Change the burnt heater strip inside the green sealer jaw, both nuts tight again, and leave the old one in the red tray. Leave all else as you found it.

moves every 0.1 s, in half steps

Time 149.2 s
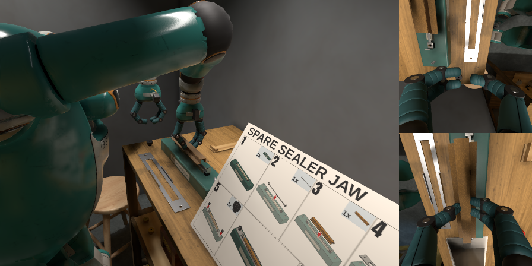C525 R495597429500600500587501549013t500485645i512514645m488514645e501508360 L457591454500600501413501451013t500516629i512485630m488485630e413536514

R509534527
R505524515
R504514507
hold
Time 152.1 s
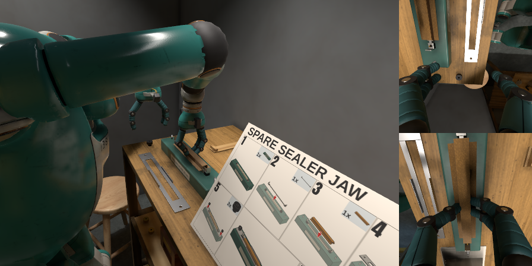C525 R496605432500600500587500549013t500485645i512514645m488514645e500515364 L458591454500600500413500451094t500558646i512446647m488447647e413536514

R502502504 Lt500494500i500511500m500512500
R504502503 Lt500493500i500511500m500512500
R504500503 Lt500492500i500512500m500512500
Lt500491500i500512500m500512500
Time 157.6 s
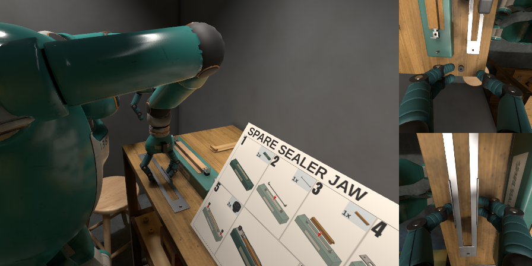C525 R472620419500600500587500549045t500468646i512530646m488530646e499516366 L456585461500600500413500451040t500529646i512472647m488472647e405530516

R500476500t500535485i500474491m500474491
R497452499t500538482i500470489m500470489e497462490
R500430500i500469489m500469489e497450484
R504416505e498446479
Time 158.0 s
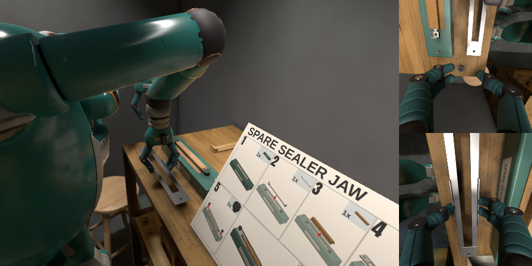C525 R472611419501600501587499549041t500471644i512530646m488530646e499509364 L456585461500600501413501451040t500529646i512472647m488472647e405530516

R521416512e499456476
R540426523e503470479
R559440534e502486486
R571464541e504508498
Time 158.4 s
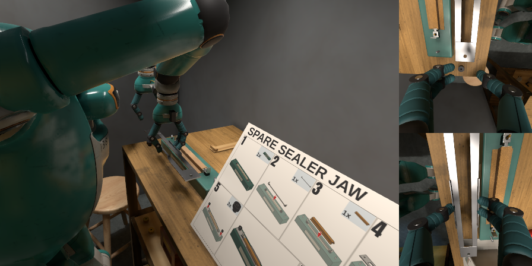C525 R480595423500600500587500549041t500471644i512530646m488530646e499502359 L456586461500600500413500451040t500529646i512472647m488472647e405531516

R575480544e502518508
R568498538e501528515
R552512530e502528517
R531524518e500526513
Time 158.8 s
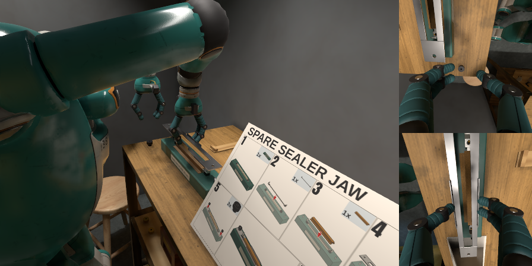C525 R494593431500600500587500549041t500471644i512530646m488530646e500507362 L456585461500600501413501451040t500529646i512472647m488472647e405530516

R512530507e501524511
R506520504e498512505
R501516502
hold
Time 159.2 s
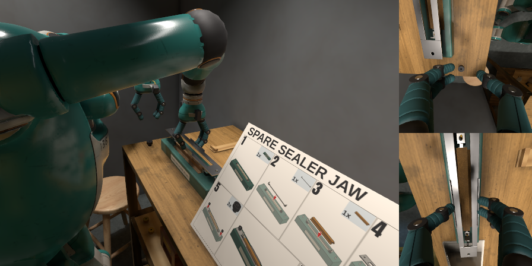C525 R496599432500600500587500549041t500471644i512530646m488530646e500511363 L456585461500600501413501451040t500529646i512472647m488472647e405530516

hold
hold
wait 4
R499502498
R497506499
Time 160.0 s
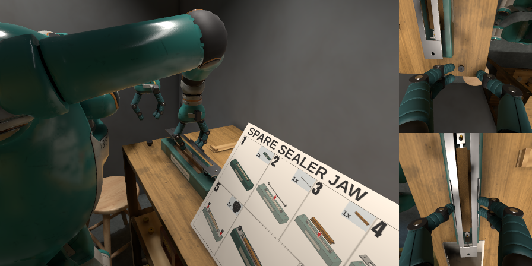C525 R496599432500600500587499549041t500471644i512530646m488530646e500511363 L456585461500600500413500451040t500529646i512472647m488472647e405530516

R497510499
R497514499
R500514500
R500510500
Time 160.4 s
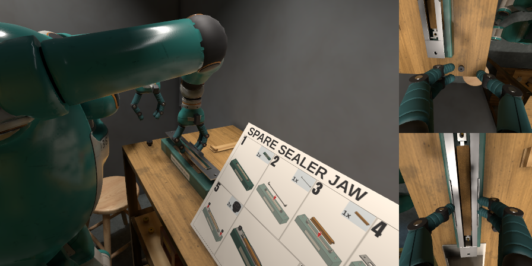C525 R495602432500600500587500549041t500471644i512530646m488530646e500513364 L456585461500600500413500451040t500529646i512472647m488472647e405530516

R500508500
R500510500
R500510500
R500506500
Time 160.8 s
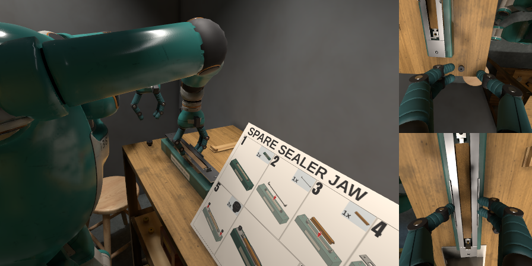C525 R496604432500600500587499549041t500471644i512530646m488530646e500514364 L456585461500600500413500451040t500529646i512472647m488472647e405530516

R500504500
hold
hold
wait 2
R500504500
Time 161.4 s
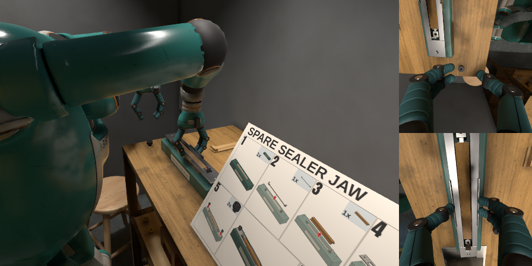C525 R496605432500600500587499549041t500471644i512530646m488530646e500515364 L456585461500600500413500451040t500529646i512472647m488472647e405530516

R500508500
R500510500
R500510500
R500508500
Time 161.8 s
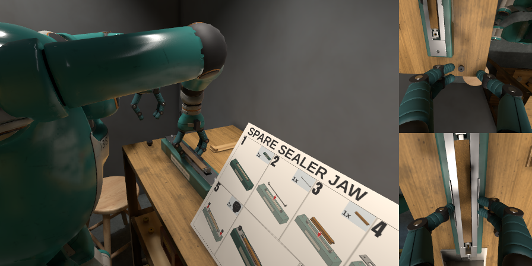C525 R496607432500600500587500549041t500471644i512530646m488530646e500516365 L456585461500600500413500451040t500529646i512472647m488472647e405530516

R500506500
hold
hold
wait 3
Rt500519494i500483496m500483496 L499502503500488500500t500503500i500497500m500497500
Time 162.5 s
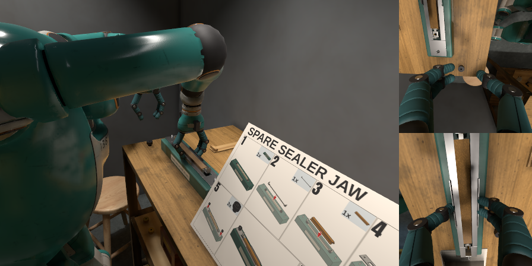C525 R496607432501600500587499549041t500471644i512530646m488530646e500517365 L456585461500600500413500451040t500529646i512472647m488472647e405530516

R500498500t500499500i500499500m500499500 L498504505500474500500
R500494500t500499500i500501500m500501500 L498506510500454500500
R500486500t500498500i500503500m500503500 L498510514499438498500
R506470499500494500500t500498500i500504500m500504500 L496512515499428498500
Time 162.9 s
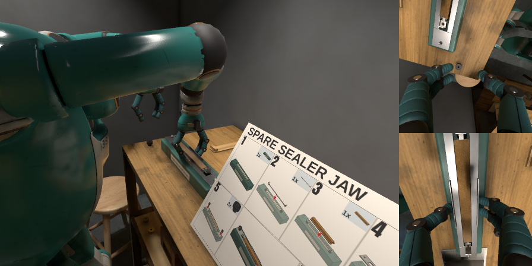C525 R496606432500600500587499549046t500468645i512532646m488532646e500516364 L455587463500600500433501426045t500532646i512469647m488469647e402530516

R517458494500488500500t500496500i500505500m500505500 L494512516500422500500
R540462483500476500500t500495500m500503500e512482474 L494512516500420500500
R565474473498462501500i500502500m500502500e517494467 L497514517500422500500
R584488463498450501500e523508460 L497512517500422500500
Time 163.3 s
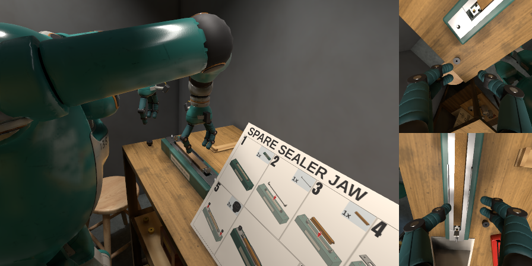C525 R504599429500600500577500564054t500464645i512536646m488535646e502513359 L454590467500600500485500401045t500532646i512469647m488469647e399530516

R595498458500444500500t500499501e523518456 L497512517500420500500
R594504461500444500500e519524462 L496512515500420500500
R585510465500450500500e515526472 L495510518500422500500
R570526470500464500500 L495512518500422500500
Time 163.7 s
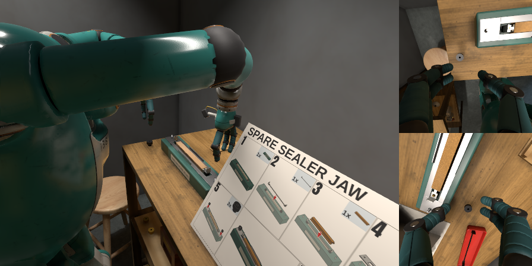C525 R524599420500600500546500589055t500463646i512536646m488535646e507518351 L454592470500600500543500410045t500532646i512469647m488469647e395529517

R555534476499478498500 L497514517500426500500
R539538483499488498500 L498524514499438498500
R524536490 L498536510500452500500
R512522497 L498548505500472500500
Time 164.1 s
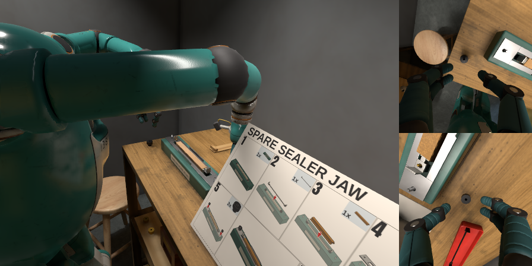C525 R532606416500600500536500593055t500463646i512536646m488535646e508524350 L453596473500600500577500436045t500532646i512469647m488469647e393530517

R505508497 L498552501500490500500e503520501
L498544501500498500500
L500528500
L501514502
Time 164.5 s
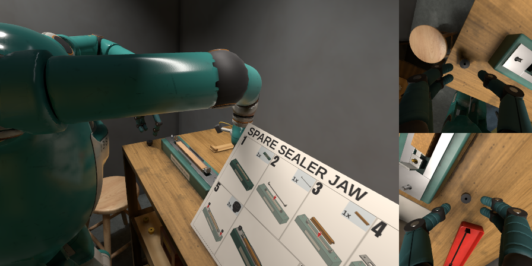C525 R533608416500600500536500593055t500463646i512536646m488535646e508525350 L453607474500600500582500443045t500532646i512469647m488469647e393534517

hold
hold
hold
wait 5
R500508500t500501500m500499500 L500506500
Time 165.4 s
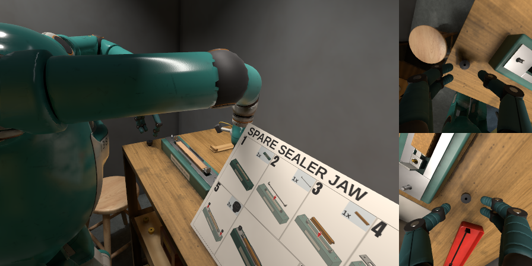C525 R533608416500600500536500593055t500463646i512536646m488535646e508525350 L453607474500600500582500443045t500532646i512469647m488469647e393534517

R500514500t500511498i500492499m500492499 L500514500
R499522498t500504500i500497500m500497500 L502522499
R499526498t500511498i500492499m500492499 L502526499
R499530498t500522493i500482496m500482496 L501528502
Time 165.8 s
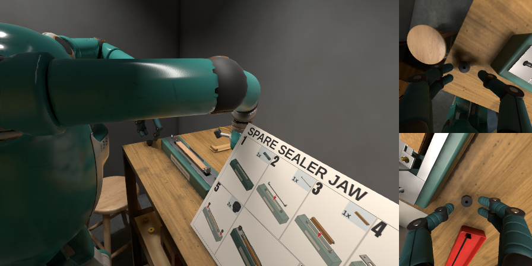C525 R533612416500600500536500593044t500470645i512531646m488531646e508528350 L453612474500600500582500443045t500532646i512469647m488469647e394537517

R502526499t500498501i500500501m500500501 L499526503
R502524499t500492502 L498526501
R499522498 L499524498
R499518498 L502518499
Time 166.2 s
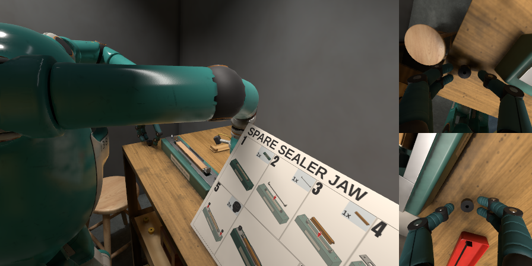C525 R533618415500600500536500593044t500469645i512530647m488530647e508532351 L453618474500600500582500443045t500532646i512469647m488469647e394540516

R500512500m500502500 L502512499
R501506502
hold
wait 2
Rt500508500i500491500m500491500 L501500502t500491500i500509500m500509500
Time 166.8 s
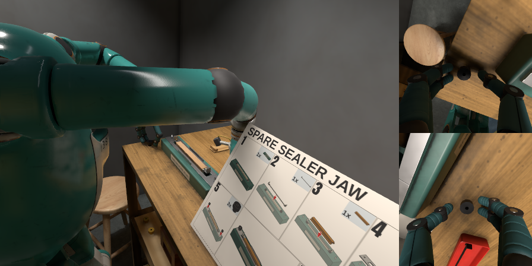C525 R533619416500600500536500593046t500468646i512531647m488531647e508533351 L453619474500600500582500443045t500532646i512469647m488469647e394541516

Rt500512500i500487500m500488500 L502500504t500488500i500512500m500512500
R501500502t500512500i500487500m500488500 Lt500488500i500512500m500512500
Rt500512500i500488500m500488500 Lt500491500i500509500m500509500
R500500500t500510497i500492498m500492498 Lt500490497i500508498m500508498
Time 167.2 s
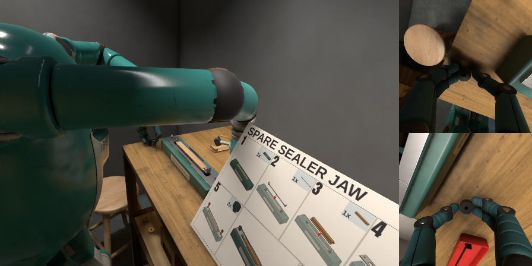C525 R534619416500600500536500593024t500479646i512519647m488520647e508533351 L453619474500600500582500443023t500521646i512480647m488480647e394541516

Rt500501500i500498500m500497500 Lt500497500i500503500m500503500
Rt500509497i500491497m500493498 Lt500491497i500507498m500507498
Rt500522490i500481492m500483493 Lt500478490i500518493m500518493
Rt500534480i500471486m500474487 Lt500466479i500527486m500528486
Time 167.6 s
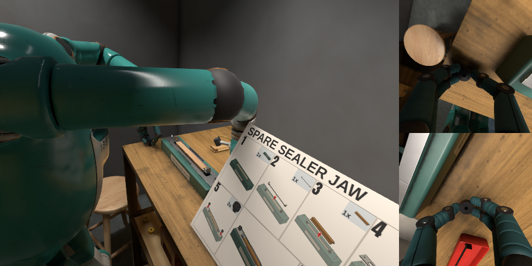C525 R533619416500600500536500593017t500482645i512517647m488515647e508533351 L453619474500600500582500443017t500517646i512483647m488482647e394541516

R500498500t500535479i500471485m500474487 Lt500465478i500528486m500529485
R500492500t500532481i500472486m500475488e498488501 L500492500t500467480i500525488m500530485
R500482500t500531482 L500482500i500522489m500531484
R501458502 L499458498i500523489m500532484
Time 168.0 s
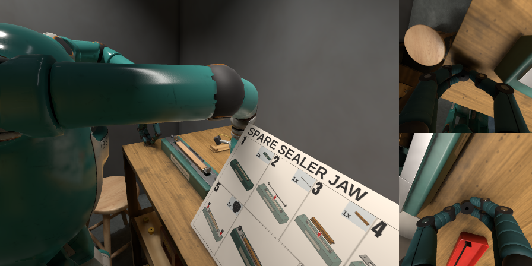C525 R534617416501600500536500593013t500485644i512516647m488515646e508531351 L453617474500600500582500443011t500514644i512488645m488483647e394540516

R496436500 L501436497
R489418492 L514420493
R481418478e507436463 L527418491
R466426463e507434450 L548426485
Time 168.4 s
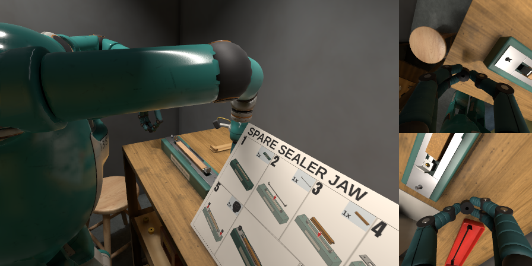C525 R531601414501600500536500593013t500485644i512516647m488515646e509520346 L456601473501600500582500443012t500514644i512487645m488483647e396533517

R454440451e505440437 L564440480
R445462442e503452434 L574460475
R442484439e501464437 L577480476
R451504450 L564502480
